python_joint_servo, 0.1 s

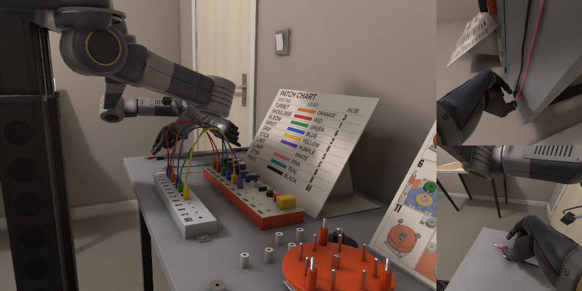R joints -28 69 -93 55 125 -51 -22, 186 295 30, -62 -8 -78, -13 99 -1, 8, tips 15 31 124, 16 64 125, 7 43 74, -10 40 66, -21 39 60. L joints 97 52 -97 92 102 -41 -127, 507 348 31, 80 13 -59, -16 99 -1, 9, tips 15 -30 124, 16 -63 125, 6 -44 75, -10 -40 66, -21 -39 59. Torso joints 516. Base. Camera 190 -902 316, 19 96 -22, 98 -19 0
right.servo_j([-0.493, 1.210, -1.621, 0.969, 2.177, -0.889, -0.385])
right.gripper.move(0.008)
right.move_thumb(0.015, 0.031, 0.124)
right.move_index(0.016, 0.064, 0.125)
right.move_middle(0.007, 0.043, 0.074)
right.move_ring(-0.010, 0.040, 0.066)
right.move_little(-0.021, 0.039, 0.060)
left.servo_j([1.698, 0.901, -1.685, 1.613, 1.776, -0.719, -2.211])
left.gripper.move(0.009)
left.move_thumb(0.015, -0.030, 0.124)
left.move_index(0.016, -0.063, 0.125)
left.move_middle(0.006, -0.044, 0.075)
left.move_ring(-0.010, -0.040, 0.066)
left.move_little(-0.021, -0.039, 0.059)
torso.move(0.516)
base.move(0.000, 0.000, 0.000)

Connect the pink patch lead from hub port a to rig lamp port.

right.servo_j([-0.500, 1.183, -1.631, 0.958, 2.185, -0.865, -0.401])
right.gripper.move(0.003)
right.move_thumb(0.016, 0.035, 0.124)
right.move_index(0.016, 0.061, 0.125)
right.move_little(-0.021, 0.039, 0.059)
left.servo_j([1.698, 0.863, -1.688, 1.570, 1.794, -0.721, -2.295])
left.gripper.move(0.003)
left.move_thumb(0.015, -0.034, 0.124)
left.move_index(0.016, -0.059, 0.125)
left.move_middle(0.006, -0.044, 0.074)
left.move_ring(-0.011, -0.040, 0.066)
